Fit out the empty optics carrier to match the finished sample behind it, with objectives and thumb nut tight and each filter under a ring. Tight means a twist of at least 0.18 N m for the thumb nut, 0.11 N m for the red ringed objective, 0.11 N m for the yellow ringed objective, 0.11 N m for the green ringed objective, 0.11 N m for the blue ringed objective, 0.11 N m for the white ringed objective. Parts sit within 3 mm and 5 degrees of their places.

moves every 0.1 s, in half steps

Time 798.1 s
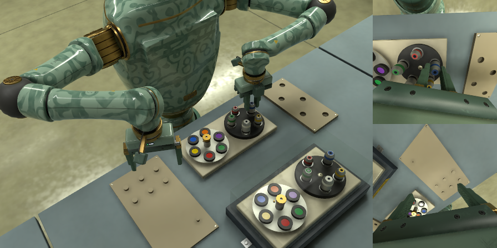C547 R466683385499600500401499487108e395626394 L537708462504600501596496529025e595652504

L499498502500578500500
L499498502500578500500
L499498502500578500500
L499498502500578500500
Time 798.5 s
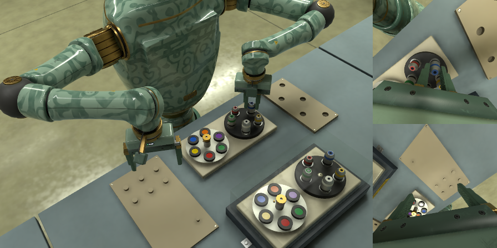C547 R466683385499600500401499487108e395626394 L538708462504600498596496471025e595656504

L499498502501580498500
L499498502501580498500
L499498502500578500500
L499498502500580500500
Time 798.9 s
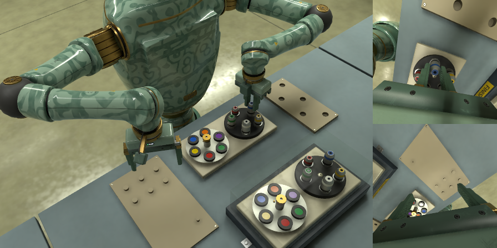C547 R466683385499600500401499487108e395626394 L540708462503600496562495422025e594660505

L499498502502580501500
L499498502502578501500
L499498502500578500500
L499498502500568500500
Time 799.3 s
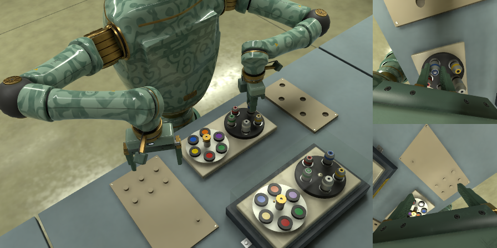C547 R466683385499600500401499487108e395626394 L541708461500600496508496400025e593664506

L499498502501536498500
L499500502500510500500
hold
hold
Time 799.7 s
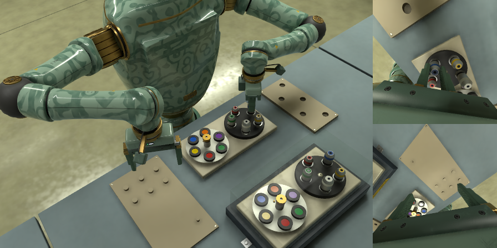C547 R466683385499600500401499487108e395626394 L541708460500600496491496400025e591670506

L499500502500500500515e496512502
hold
hold
hold
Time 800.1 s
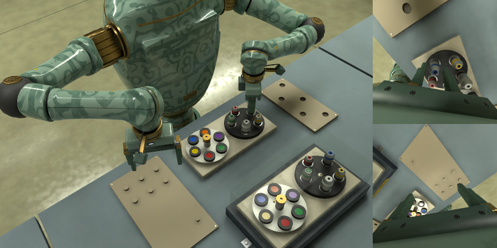C547 R466683385499600500401499487108e395625394 L541708460500600496491496400040e591672506

L500498500
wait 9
L500500500500500500493
hold
L499500502500500500493
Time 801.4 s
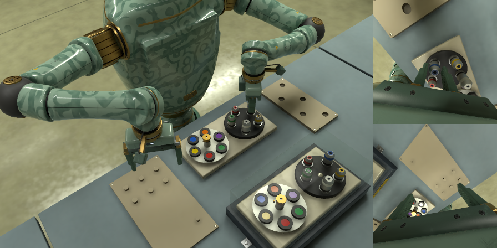C547 R466683385499600500401499487108e395625394 L541708460500600496491496400033e591672506

hold
L499498502500500500493
hold
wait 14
L499498502500500500514
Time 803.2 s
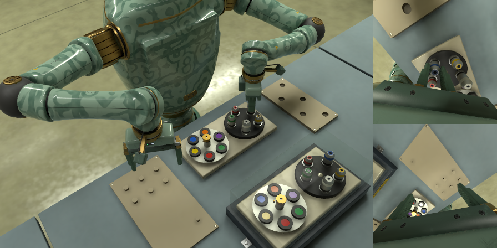C547 R466683385499600500401499487108e395625394 L541708460500600496491496400025e591671506

hold
hold
L500500500
hold
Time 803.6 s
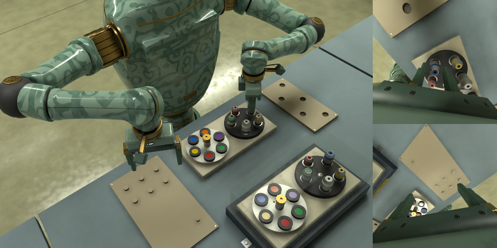C547 R466683385499600500401499487108e395625394 L541708460500600496491496400039e591671506

hold
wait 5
L499500502500490500500
L499500502500466500500
L500498500498448499500
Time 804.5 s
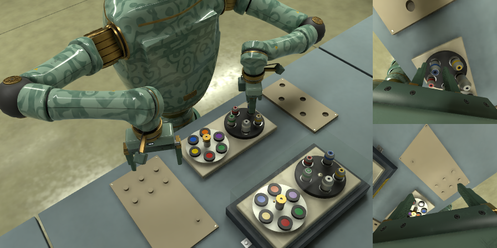C547 R466683385499600500401499487108e395625394 L540709461500600496502496400039e591671506

L500498500498440499500
L502498501499438502500
L502498501499438502500
L502500501500438500500
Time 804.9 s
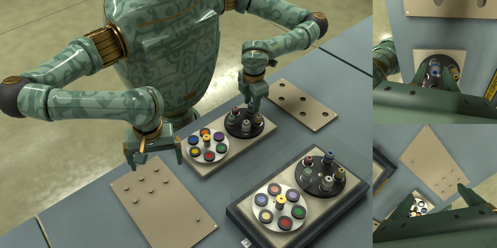C547 R466683385499600500401499487108e395625394 L540708461502600496547496412039e593666506

L499500502500440500500
L499498502500440500500
L499498502498440499500
L500498500498438499500
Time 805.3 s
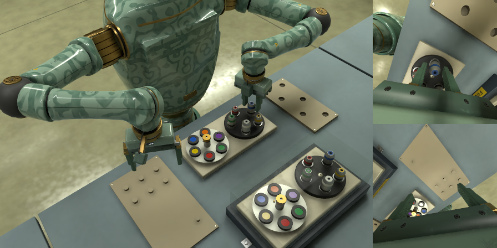C547 R466683385499600500401499487108e395625394 L539708462504600497581495442039e594662505

L500498500499438502500
L500500500499440502500
L500500500500440500500
L497498501500440500500
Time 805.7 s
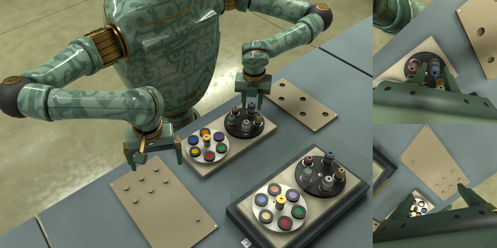C547 R466683385499600500401499487108e395625394 L538709462505600499599495485039e594658505

L497498501500440500500
L500500500498438499500
L500500500498438499500
L500498500500440500500
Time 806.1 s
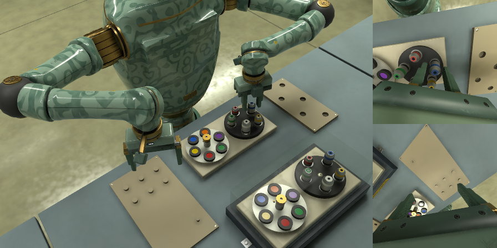C547 R466683385499600500401499487108e395625394 L537709462505600500595495531039e594654504

L499498502499440502500
L501498503500438500500
L501500503500438500500
L500500500500440500500
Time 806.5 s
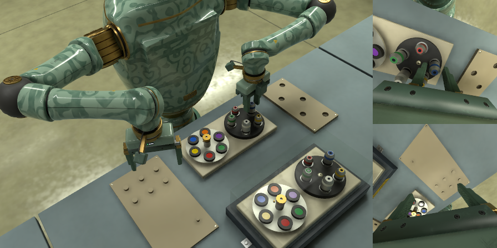C547 R466683385499600500401499487108e395625394 L536709461504600502571496570039e595651504

L500498500500440500500
L498498499498440499500
L497500501498440499500
L499500502499438502500
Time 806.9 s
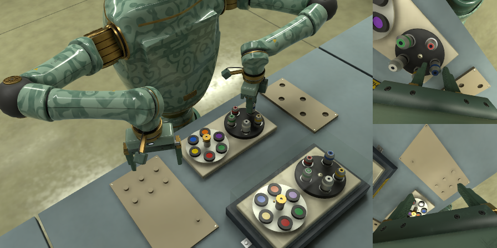C547 R466683385499600500401499487108e395625394 L535709460503600503533496594039e595647503

L500498500499448502500
L502498501500472500500
hold
L499500502
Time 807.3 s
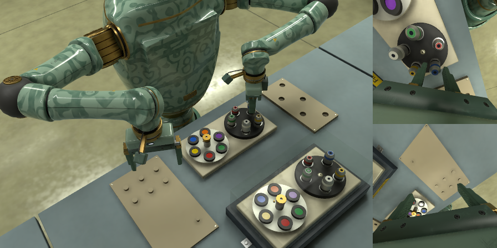C547 R466683385499600500401499487108e395625394 L536709459502600503509496600039e595646503

hold
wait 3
L499498502500500500493
hold
L500500500500500500493
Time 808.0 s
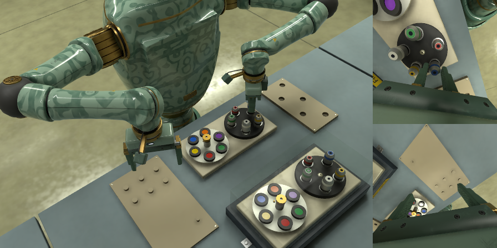C547 R466683385499600500401499487108e395625394 L535708459502600503509496600025e595646503

L500500500
L500500500500500500493
hold
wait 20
L499500502500506500500
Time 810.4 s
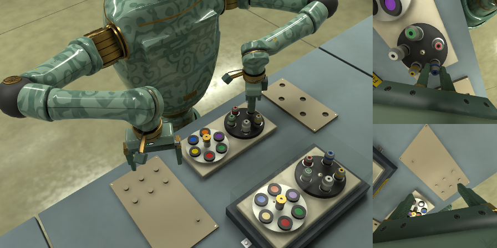C547 R466683385499600500401499487108e395625394 L535708459502600504509496600025e595646503

L499500502500518500500
L499500502500526500500
L499500502500530500500
L500498500500530500500
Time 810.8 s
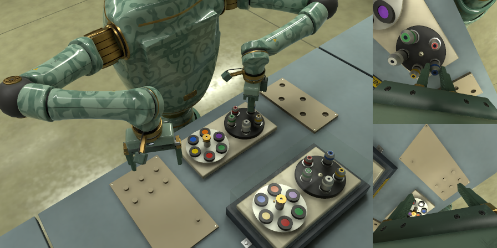C547 R466683385499600500401499487108e395625394 L535708460503600503526496597025e595647503

L500498500500530500500
L500498500500530500500
L500498500500532500500
L499498502500532500500
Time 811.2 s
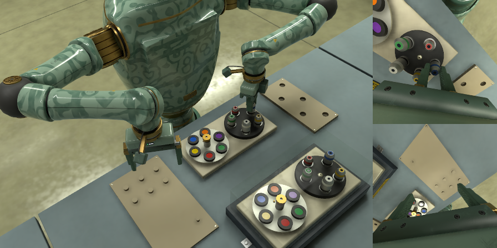C547 R466683385499600500401499487108e395625394 L535708460503600503547496588025e595648504

L499498502501530498500
L500498500501530498500
L500498500500530500500
L500498500500530500500
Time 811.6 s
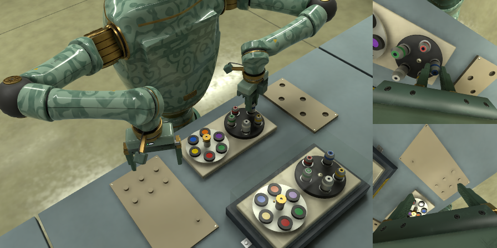C547 R466683385499600500401499487108e395625394 L536708461504600502566496575025e595650504

L500498500500530500500
L500498500500530500500
L499498502501530498500
L499498502501532498500
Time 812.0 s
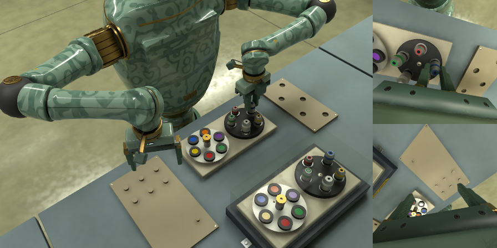C547 R466683385499600500401499487108e395625394 L536708461505600501582496558025e595651504

L499498502502532501500
L499498502502526501500
hold
hold
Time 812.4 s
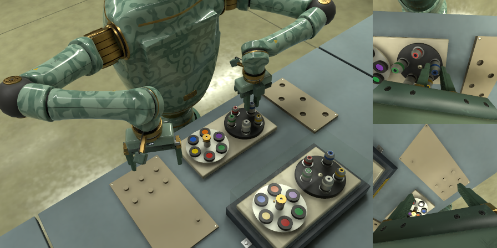C547 R466683385499600500401499487108e395625394 L536708462504600500591496542025e595652504

L499498502501502498500
L499498502501526498500
L499498502501554498500
L499498502501570498500
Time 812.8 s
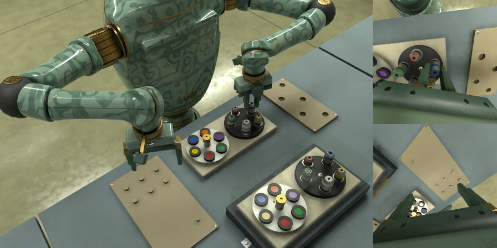C547 R466683385499600500401499487108e395625394 L537708462505600500597495523025e595654504

L500498500501574498500
L500498500501574498500
L500498500501574498500
L500498500501572498500
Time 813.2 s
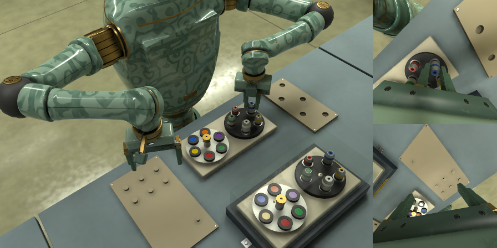C547 R466683385499600500401499487108e395625394 L538708462504600498595495468025e594657505

L500498500501574498500
L500498500500574500500
L500498500500574500500
L499498502501572498500
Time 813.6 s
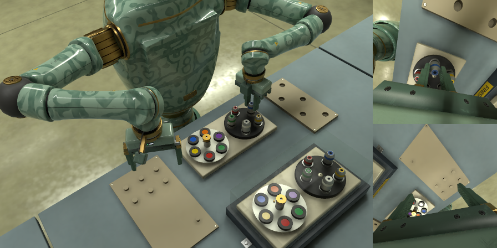C547 R466683385499600500401499487108e395625394 L540708462503600496563495423025e594661505

L499498502501572498500
L500500500502572501500
L500500500502570501500
L499498502501568498500
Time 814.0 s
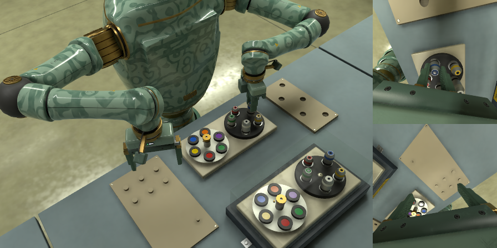C547 R466683385499600500401499487108e395625394 L541708461501600496515496401025e593665506

L499498502501552498500
L500500500500492500500
hold
hold
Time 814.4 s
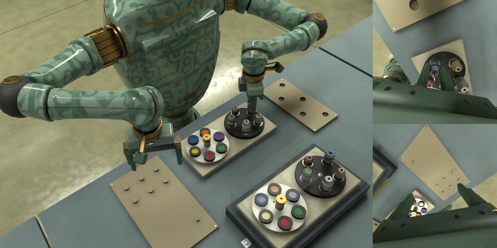C547 R466683385499600500401499487108e395625394 L541708460501600496505496400024e592668506

hold
hold
L500500500500500500515
hold
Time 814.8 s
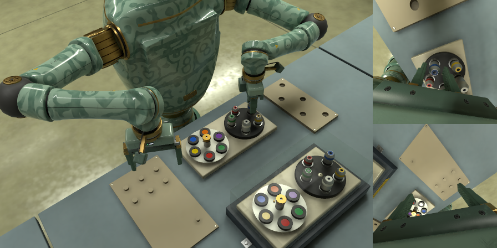C547 R466683385499600500401499487108e395625394 L541708460501600496505496400039e592668506

hold
L499498502
hold
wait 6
L499500502500488500500
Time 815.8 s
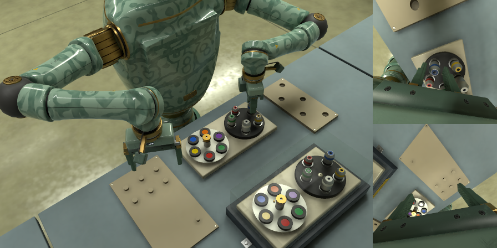C547 R466683385499600500401499487108e395625394 L541708460501600496505496400039e592668506

L499500502500464500500
L500498500500446500500
L500498500498440499500
L500500500498438499500
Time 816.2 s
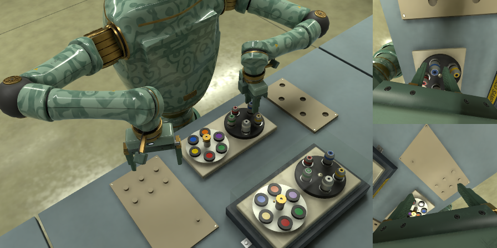C547 R466683385499600500401499487108e395625394 L540708461502600496539496408039e593664505

L499500502499438502500
L499498502499440502500
L499498502500440500500
L500498500500440500500
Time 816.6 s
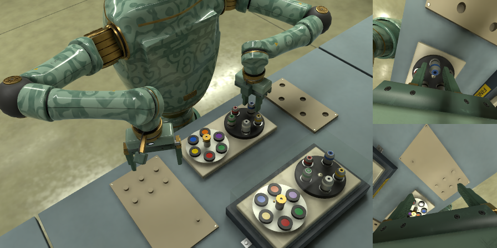C547 R466683385499600500401499487108e395625394 L539708462503600497576496436039e594660505

L500498500498450499500
L499500502498474499500
L499500502
hold
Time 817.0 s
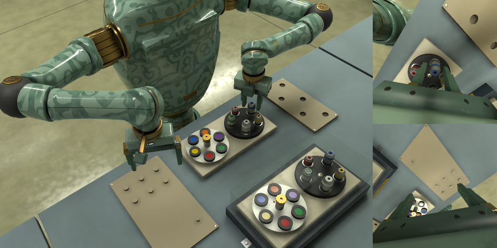C547 R466683385499600500401499487108e395625394 L539708462504600497589495455039e594659505

hold
hold
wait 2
L499498502500500500493
hold
